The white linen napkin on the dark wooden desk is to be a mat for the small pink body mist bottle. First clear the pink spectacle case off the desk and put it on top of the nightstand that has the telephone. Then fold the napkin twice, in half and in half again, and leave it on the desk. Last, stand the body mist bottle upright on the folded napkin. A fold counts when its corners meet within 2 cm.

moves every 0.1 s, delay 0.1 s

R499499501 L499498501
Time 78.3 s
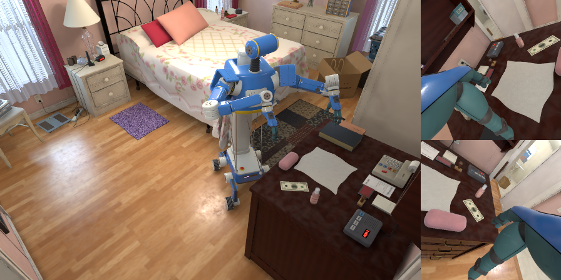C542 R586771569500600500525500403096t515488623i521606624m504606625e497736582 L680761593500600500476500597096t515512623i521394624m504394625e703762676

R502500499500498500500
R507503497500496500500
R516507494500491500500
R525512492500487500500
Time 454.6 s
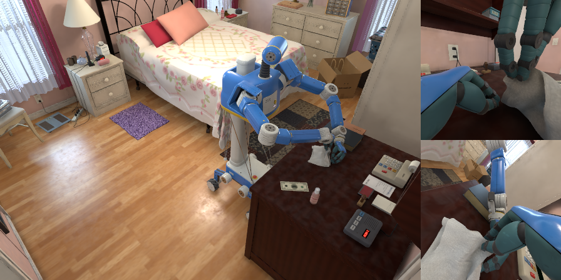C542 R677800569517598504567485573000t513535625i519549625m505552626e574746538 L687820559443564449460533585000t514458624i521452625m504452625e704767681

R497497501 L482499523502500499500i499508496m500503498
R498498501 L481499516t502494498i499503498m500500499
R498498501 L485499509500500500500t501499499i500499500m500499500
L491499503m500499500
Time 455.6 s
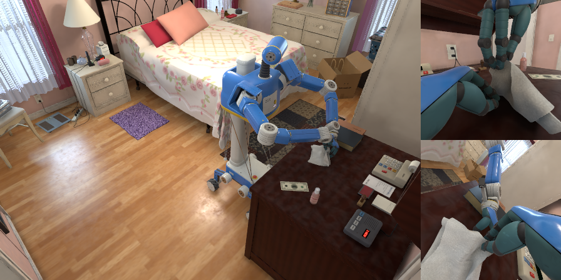C542 R676800569517598504567485573000t513535625i519549625m505552626e573745538 L679820569444566450461531586000t514459623i522449625m504450625e705767691

R500500502 L510494523501500499500t501498500
R502500503499500500500 L515490531502500498500
R504502504498500501500 L519487536502500498500
R506505505498500502500 L522485537502500497500
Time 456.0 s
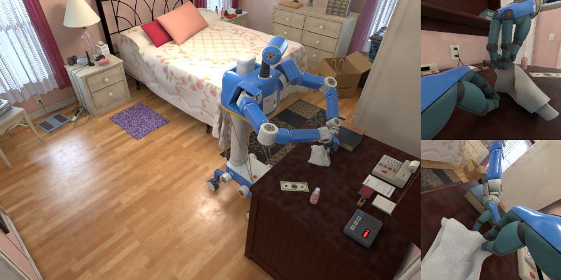C542 R676800570517598504567486573000t513535625i519549625m505552626e573746538 L683818577445568451461531587000t514459623i522450625m504450625e706762698

R507506505498500502500 L521486533502500498500m500501499e500476526
R507506505498500502500 L515488525502501498500e499482519
R505504503 L508493515e499489511
L503496506e500495503
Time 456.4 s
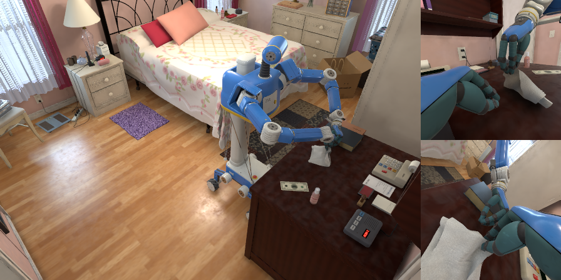C542 R679803571514599501567490573000t513535625i519549625m505552626e578745539 L692813591447571453462530588000t514459624i522450625m504450625e707753709

Le501497498
Lt502497500i499503500
R498498500
hold
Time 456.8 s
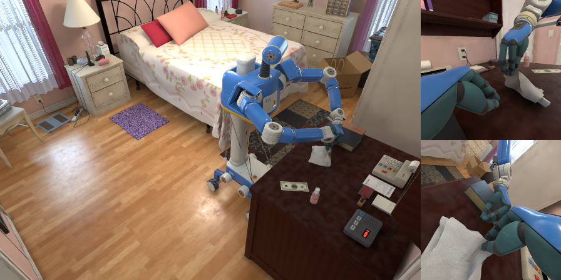C542 R680804572514599500567490573000t513535625i519549625m505552626e579746540 L693812592447571454463530588000t514459624i522449625m504450625e707751710

hold
R499499500 Lt501498499
Lt501499499i500502499
hold
Lt501498499
Li499502499
R499499502499499500500 L499498501
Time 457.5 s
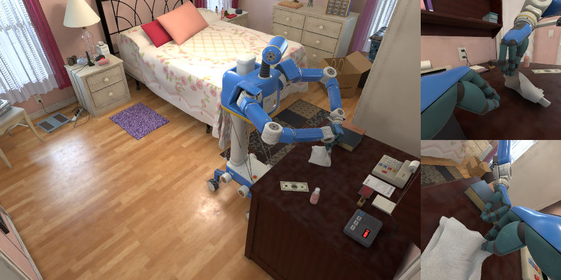C542 R680804572514599500567490573000t513535625i519549625m505552626e579746540 L693812592447571454463530588000t514459624i522450625m504450625e707751710

R499499504499498500500 L501497503
R498500506499496501500 L502495505
R498500506499495501500 L503494507
R499500506499495501500 L504493509501500499500
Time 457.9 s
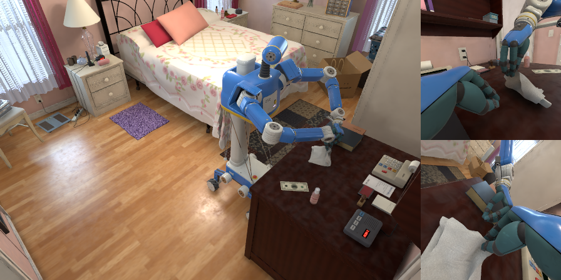C542 R680804573514599500565491575000t513535625i519549625m505551626e580746540 L694812593447571454463530588000t514459624i521450625m504450625e706750711

R499500507499495500500 L506492511
R500502507498496501500 L507491512501500499500
R500504508498496501500 L507491513
R501506509498496501500 L506491512501500499500
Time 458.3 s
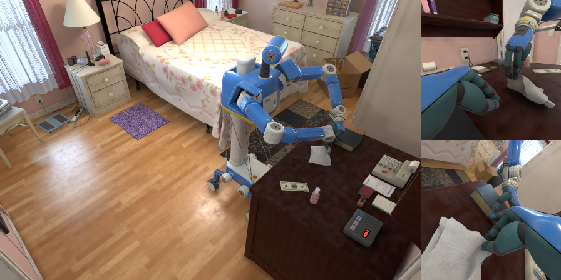C542 R680805575512599499560494580000t513535625i519549625m505551626e582746541 L696809597448572454463529588000t514459624i521450625m504450625e706746714

R502507509498496502500 L505493510
R502507508497496502500 L503494507
R502506508498496502500 L502496505
R501504506498497501500 L500497503
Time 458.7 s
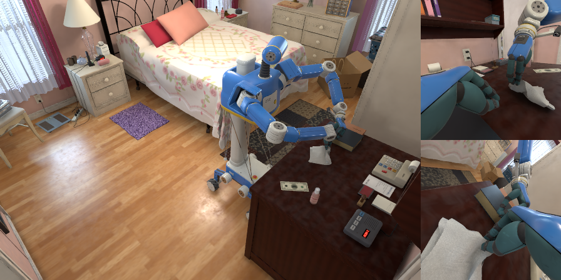C542 R681808579510599496556498583000t513535625i519549625m505551626e586747543 L699807602449573455463529588000t514459624i521450625m504450625e705742717

hold
hold
R498499500 L498498499500500499500
R498499500
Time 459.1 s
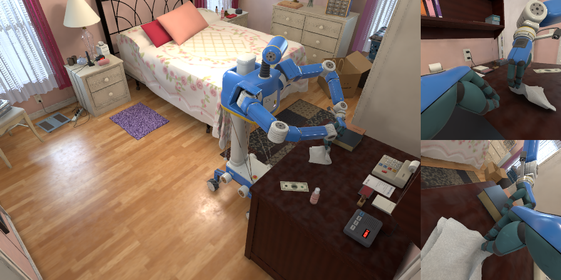C542 R682810580509599495553500585000t513535625i519549625m505551626e588748544 L699806602449573455463528588000t514459624i521450625m504450625e705742718

L499498500
hold
R499501501
R500506504499499501500e507501504
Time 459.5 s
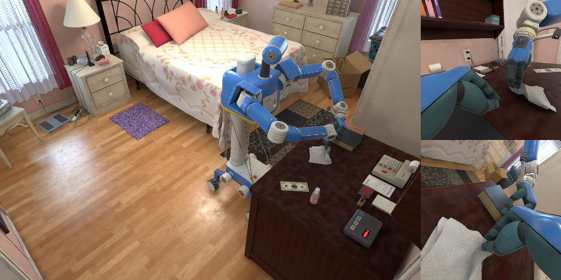C542 R682810580509599495553500585000t513535625i519549625m505551626e588748544 L699806602449573455463529588000t514459624i521450625m504450625e705742718

R501510507499498502500e510502506
R502511508499497501500e512505507
R501512506499498501500 Li500502499
R501511505
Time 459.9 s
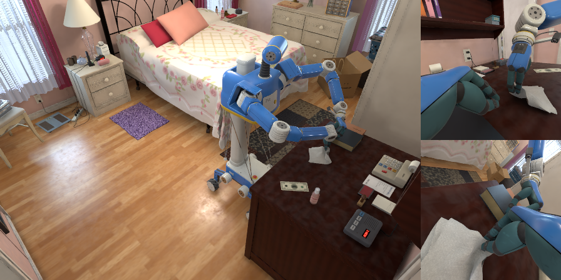C542 R683814583507600494551502586000t513535625i519549625m505551626e591749546 L699806602449573455463529588000t514459624i521450625m504450625e705742718

R500510504499499500500
R500509503
R500507502500499500500
hold
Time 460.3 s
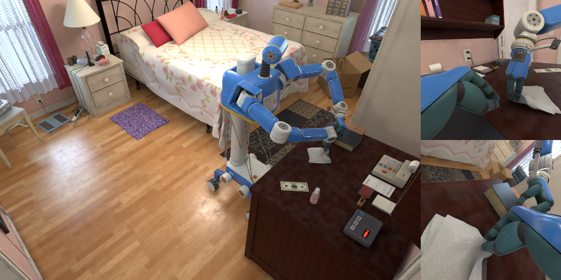C542 R683818584507599493550503587000t513535625i519549625m505551626e593751547 L699806602449573455463529588000t514459624i522450625m504450625e705742718

R499500500
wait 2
Rm500494496
Rt503515495i501494497m500498497
Rt502502498i502509502m499508499
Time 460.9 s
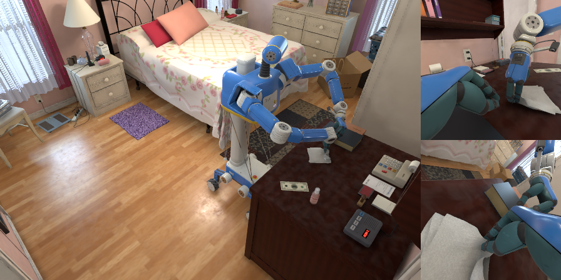C542 R684819585507600493549503587000t513535625i519549625m505552626e593752548 L699806602449573455463529588000t514459624i522450625m504450625e705742718

Rt502492499i502516501m500514500
Rt502490499i502520501m500515500
Ri501515498m500510500
Ri500507499m500504500
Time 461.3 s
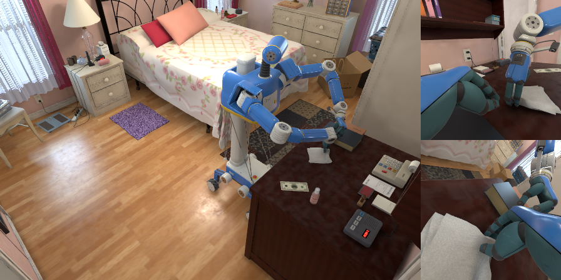C542 R684820584507600493549503587021t515529624i521564626m504566625e593752548 L699806602449573455463529588000t514459624i522450625m504450625e705742718

Rt500499500i500501499
Ri500499500
Rm500499500
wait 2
R499492500
R498486500
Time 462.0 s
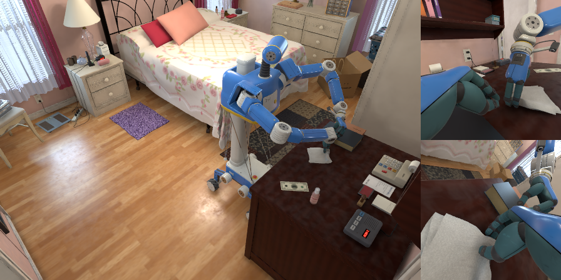C542 R684820584507600493549503587026t516526624i521567625m504567625e593752548 L699806602449573455463529588000t514459624i522450625m504450625e705742718

R498481500
R498479500500501500500
R498474498500504499500e497484496
R498472495500507499500e495482495
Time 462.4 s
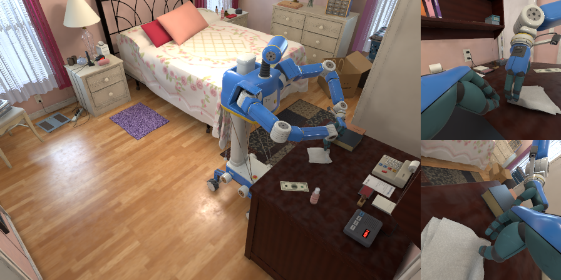C542 R684813584507600493550503587026t516526624i521567625m504567625e592749547 L699806602449573455463529588000t514459624i522450625m504450625e705742718

R498474495501507499500e493484495
R498480496501505500500
R498489498
R499495499500501500500
